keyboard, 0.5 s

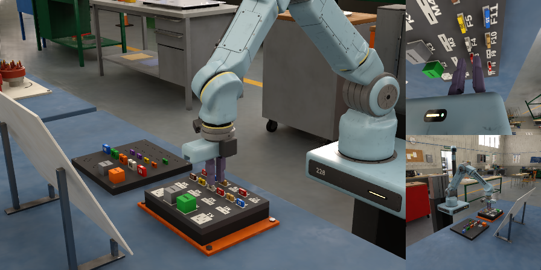R 22 455 979, 0 100 0, 79 0 61, 14. Base. Camera 537, -1 35 94, 100 2 0

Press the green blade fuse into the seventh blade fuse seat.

> a58 r4 w105
